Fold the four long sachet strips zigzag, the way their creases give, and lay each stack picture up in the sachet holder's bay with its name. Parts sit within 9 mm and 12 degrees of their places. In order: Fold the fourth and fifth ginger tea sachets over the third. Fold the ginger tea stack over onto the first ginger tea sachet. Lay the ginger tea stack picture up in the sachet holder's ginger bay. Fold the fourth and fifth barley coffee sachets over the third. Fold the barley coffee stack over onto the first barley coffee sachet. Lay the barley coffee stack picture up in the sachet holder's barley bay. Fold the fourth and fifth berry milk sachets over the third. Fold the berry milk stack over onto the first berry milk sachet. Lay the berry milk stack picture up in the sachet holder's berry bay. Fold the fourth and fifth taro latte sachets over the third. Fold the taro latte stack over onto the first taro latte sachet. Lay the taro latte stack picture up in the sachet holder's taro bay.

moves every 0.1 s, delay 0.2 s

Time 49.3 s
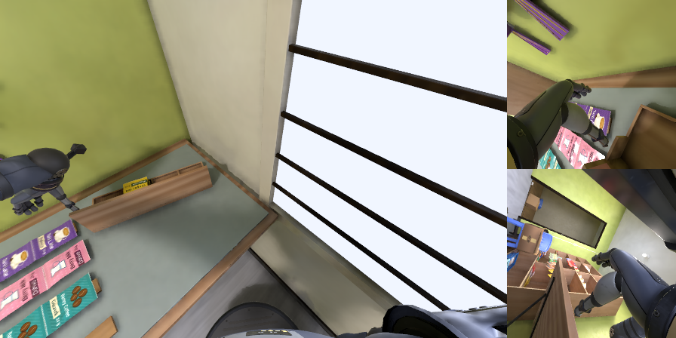C548 R451658211400500496504467406096t515488623i521606624m504606625r487607622l472604602e570634244 L346626324491598485599508490096t515511623i521395624m504394626r488394622l472397603e364553253 E493548

L475506465503517497500
L475506465502518497500
L475505465502518497500e507507447
L475505465503518497500
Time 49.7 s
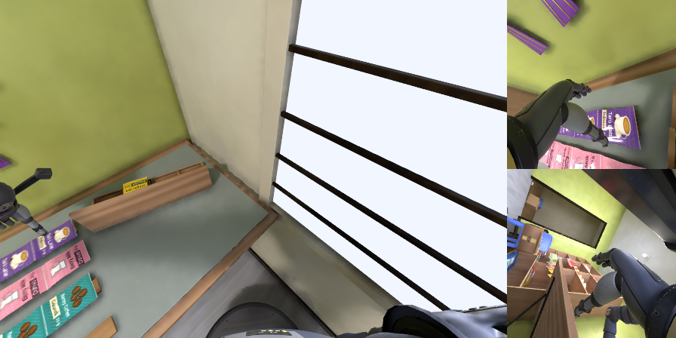C548 R451658211400501496504467406096t515488623i521606624m504606625r487607622l472604602e570634244 L334628309492599491593504464096t515511623i521395624m504394626r488394622l472397603e360554228 E493548

L476506465503518497500
L475507464502518497500
L474507464502518496500
L473506463502517497500
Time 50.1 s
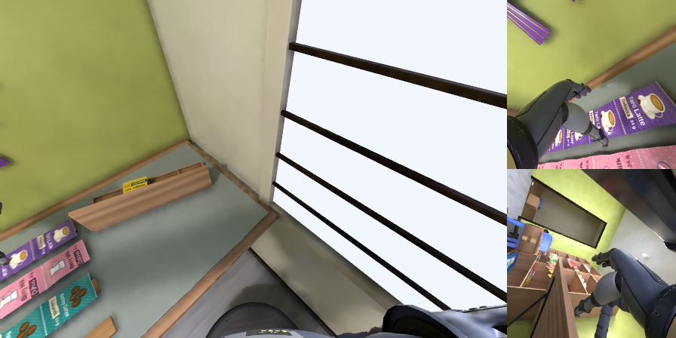C548 R451657211400501496504467406096t515488623i521606624m504606625r487607622l472604602e570634244 L325630296494600495582502442096t515511623i521395624m504394626r488394622l472397603e364556207 E493548

L472506461503514498500
L472506461502511499500
L475505466501506500500
L481504474
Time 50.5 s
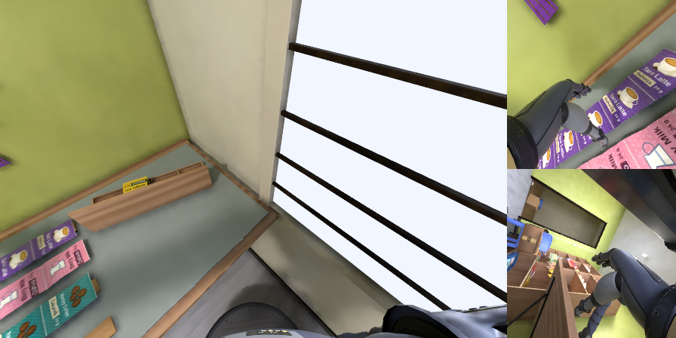C548 R451657211400501496504467406096t515488623i521606624m504606625r487607622l472604602e570634244 L312633278499600500563500422096t515511623i521395624m504394626r488394622l472397603e367554197 E493548

L488504483500501500500
L494502490
L497500495
L499500498
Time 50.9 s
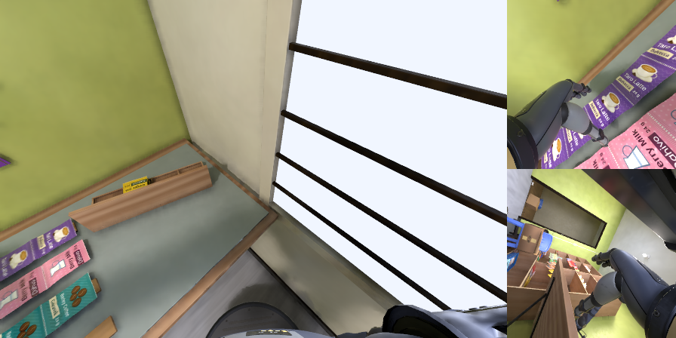C548 R451657211400501496504467406096t515488623i521606624m504606625r487607622l472604602e570634244 L303636266499600501558501419096t515511623i521395624m504394626r488394622l472397603e369558194 E493548

hold
hold
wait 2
B492500505
B477500514
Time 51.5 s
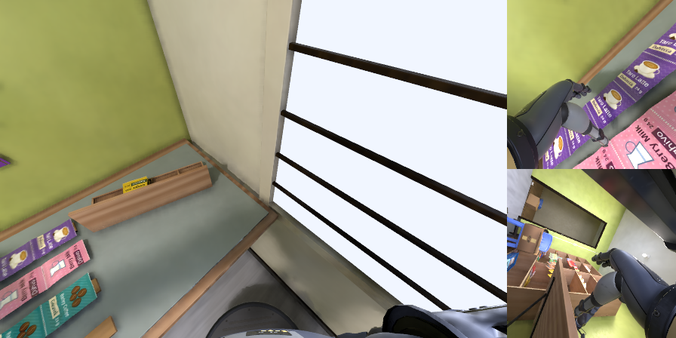C548 R451657211400501496504467406096t515488623i521606624m504606625r487607622l472604602e570634244 L302636265499600501558501419096t515511623i521395624m504394626r488394622l472397603e369558193 E493548

B462499523
L501498492 B452499530
B446498533
B445498533
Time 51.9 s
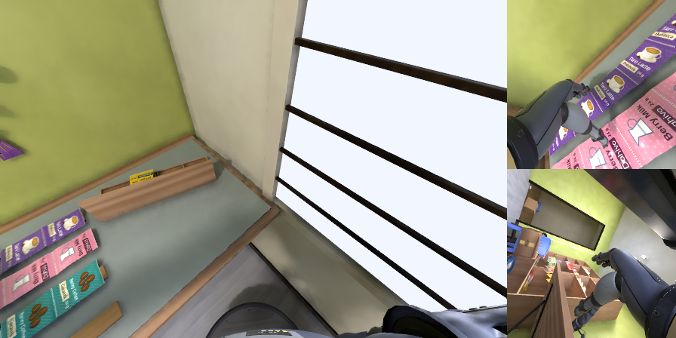C548 R451657210400501496504466406096t515488623i521606624m504606625r487607622l472604602e570633240 L302636264499600500558500418096t515511623i521395624m504394626r488394622l472397603e370558187 E493548

B449499530
B459499524
L500500502 B472500518
L500501504 B487500508
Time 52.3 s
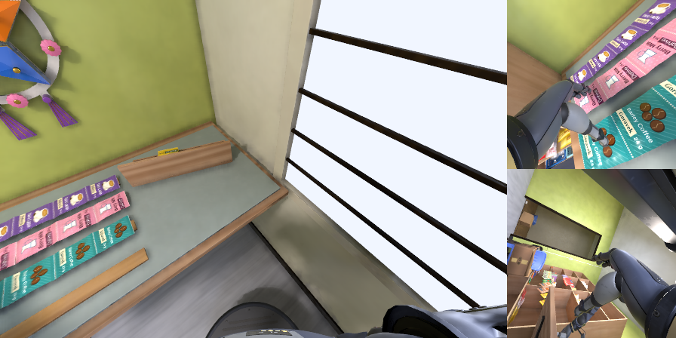C547 R451657211400501496504467406096t515488623i521606624m504606625r487607622l472604602e570634245 L302636265499600501558501419096t515511623i521395624m504394626r488394622l472397603e369558194 E493548

L500501506
L500501505
hold
hold
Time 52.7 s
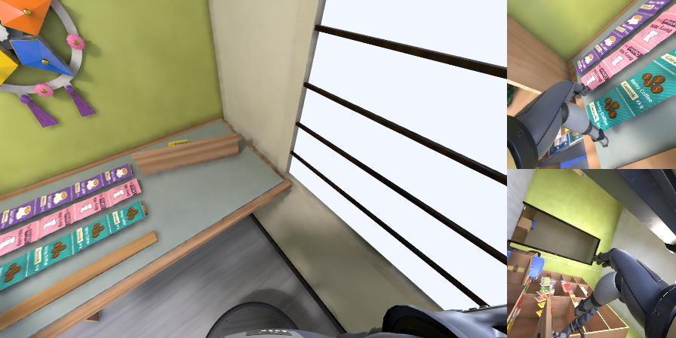C547 R451657211400501496504467406096t515488623i521606624m504606625r487607622l472604602e570634245 L302636265499600501558502419096t515511623i521395624m504394626r488394622l472397603e369558194 E493548

hold
hold
hold
hold
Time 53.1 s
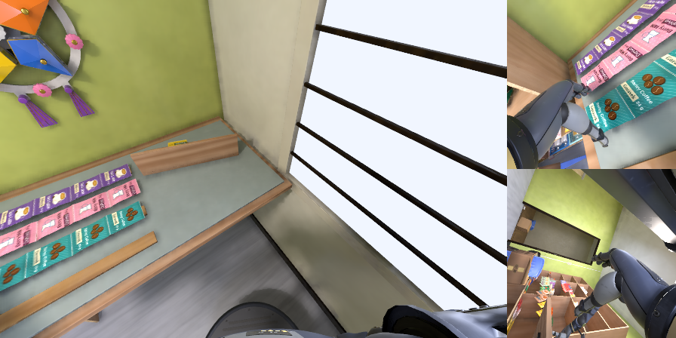C547 R451657211400501496504467406096t515488623i521606624m504606625r487607622l472604602e570634245 L302636265499600501558501419096t515511623i521395624m504394626r488394622l472397603e369558194 E493548

hold
E501500
E516500
E545501
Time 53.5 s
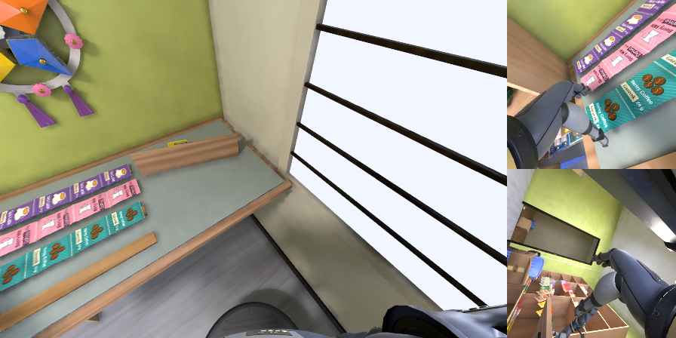C548 R451657211400501496504467406096t515488623i521606624m504606625r487607622l472604602e570634244 L302636265499600501558501419096t515511623i521395624m504394626r488394622l472397603e369558193 E493548

E577502
E599502
E602502
E585502
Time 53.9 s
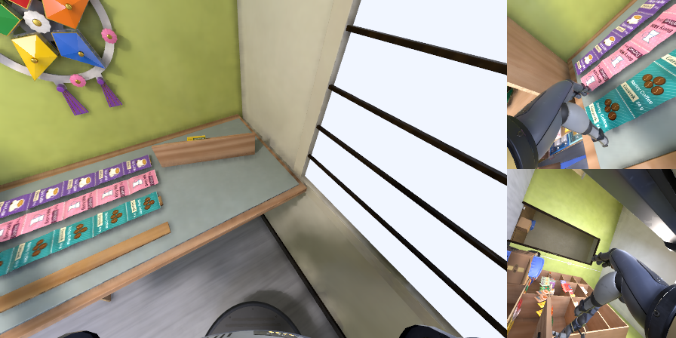C548 R448657218401501511489467406096t515488623i521606624m504606625r487607622l472604602e571633233 L310636295500600501545501411096t515511623i521395624m504394626r488394622l472397603e365558214 E502548

E553501
hold
hold
hold
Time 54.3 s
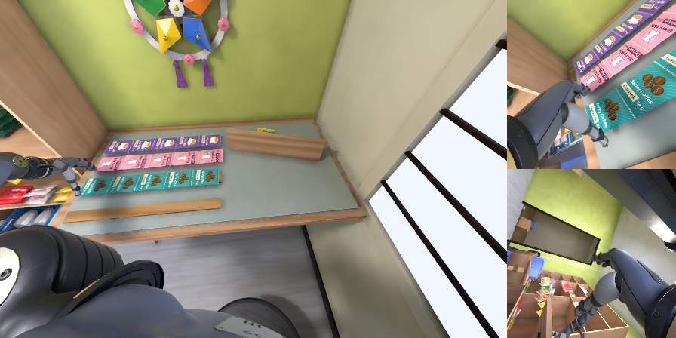C548 R447657239412501547455467417096t515488623i521606624m504606625r487607622l472604602e567633206 L347636361500600501508501400096t515511623i521395624m504394626r488394622l472397603e368558266 E524549

hold
hold
hold
L500504500
L500509500
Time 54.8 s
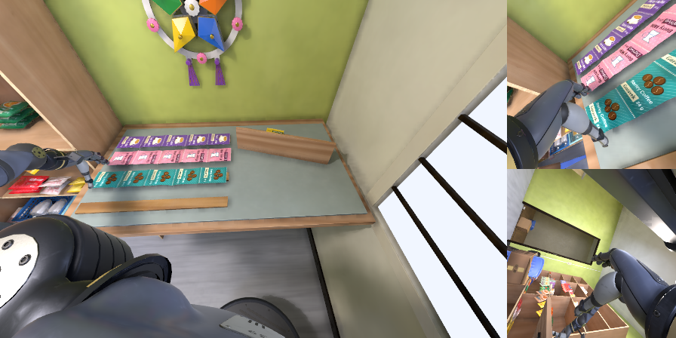C548 R447657240413501550453467418096t515488623i521606624m504606625r487607622l472604602e566633204 L351636366500600501505501400096t515511623i521395624m504394626r488394622l472397603e369558270 E526549

L501515500
L501519500
L500516500
L500511500
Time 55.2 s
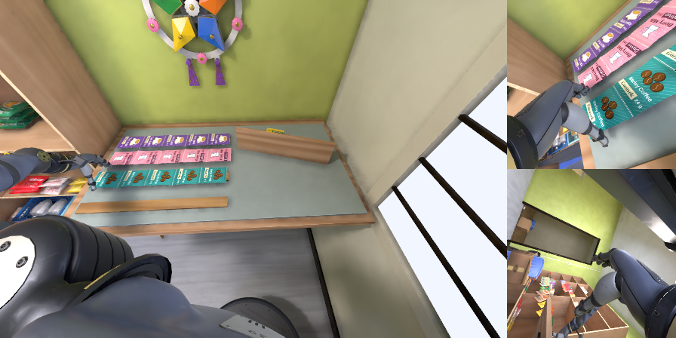C548 R447657240413501550453467418096t515488623i521606624m504606625r487607622l472604602e566633204 L352641366500600501505501400096t515511623i521395624m504394626r488394622l472397603e369559271 E526549

L500505500
hold
L501500500
hold
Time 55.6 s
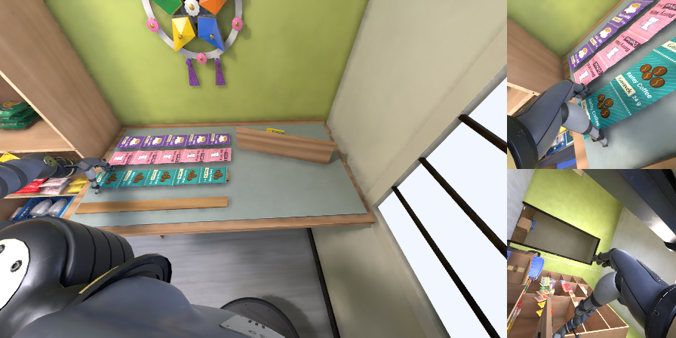C548 R447657240413501550452467418096t515488623i521606624m504606625r487607622l472604602e566633204 L351645366500600501505501400096t515511623i521395624m504394626r488394622l472397603e370560273 E526549

Lt500494501i500502501m500503500r500504500l500503502
Lt500486501i500510501m500511500r500512500l500509505
L500500500i500510501m500511500r500512500
Li500511500m500511500r500511500l500508504
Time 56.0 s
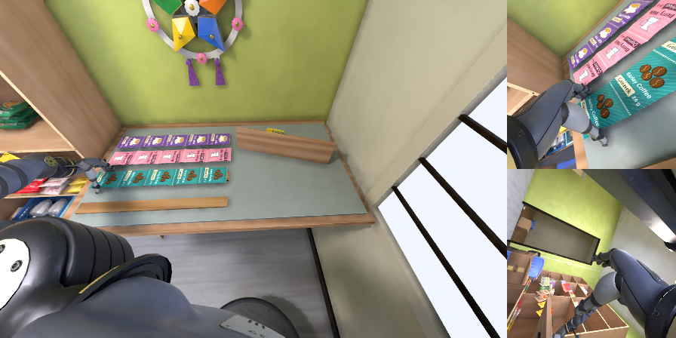C548 R447657240413501550453467418096t515488623i521606624m504606625r487607622l472604602e566633204 L352645366500600501505501400096t515508624i521396625m504396626r488397622l472398604e370560273 E526549

Lt500504501i500497500m500504500r500499500l500502501
Lt499469503i500499500m500499500r500501500
Lt500441496i500502501m500498500r500501500
Lt502439494i500507501m500503500
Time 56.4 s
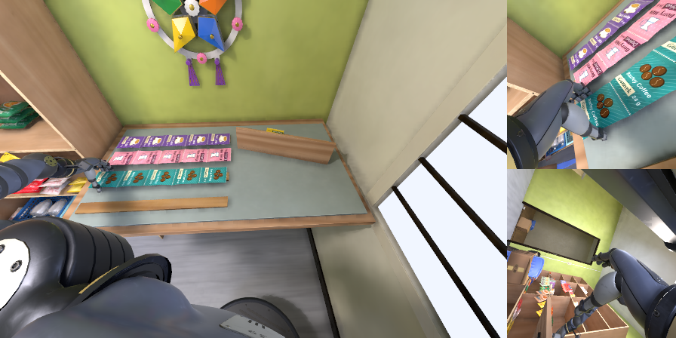C548 R447657240413501550453467418096t515488623i521606624m504606625r487607622l472604602e566633204 L352645366500600501505501400083t515503625i521403626m504406626r488405622l473407608e370560273 E526549

L500501500i500511502m500510500r500506501
Lr501509502
Lt501456494i500515503m500511501r501507502
Lt501459495i500513503m500510501
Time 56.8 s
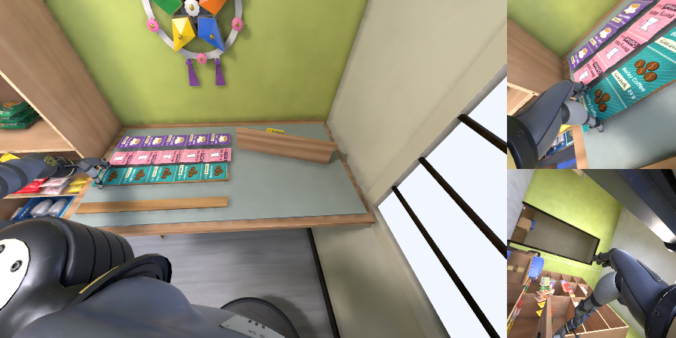C548 R447657240413500550453467418096t515488623i521606624m504606625r487607622l472604602e566633204 L352645366500600501505501400077t515487627i521394623m504396625r487395620l472406608e370560273 E526549

Lt500461496i500513503m500509501r500506502
Lt500463495i500512503
Lt501459494i500515504m501513501r501508503
Lt501460494m501511501r501507502l500501500
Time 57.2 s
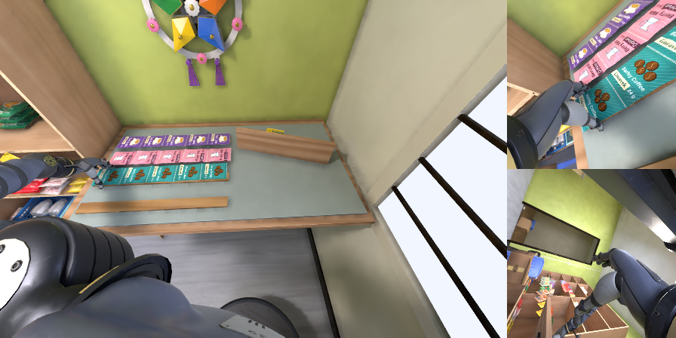C548 R447657240413500550453467418096t515488623i521606624m504606625r487607622l472604602e566633204 L352645366500600501505501400077t515486628i521393623m503394624r487393620l472406608e369560273 E526549

Li500516504m501513501r501507502
Lt501456492i500519504m500515501
Lt501454492i500520504m500516501r501508502
Lm500515501
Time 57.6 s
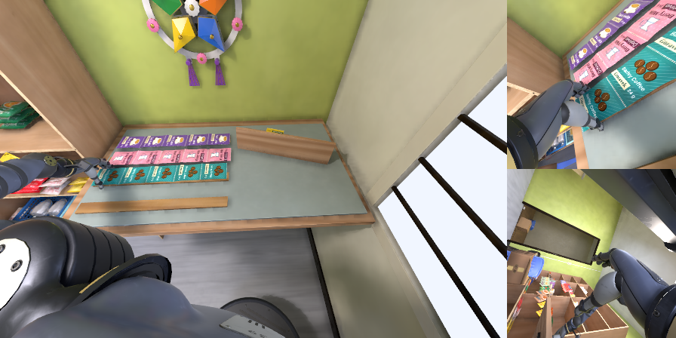C548 R447657240413500550453467418096t515488623i521606624m504606625r487607622l472604602e566633204 L351644366500600501505501400077t515485628i521392623m504394624r487393620l473407608e369560274 E526549

Li500520504
Lt501457493i500518504m500512501r500506502
Lt501460495i500516504m500511501r500505502
Lt501462495i500514503
Lt501463495i500513503m500511501r501504502
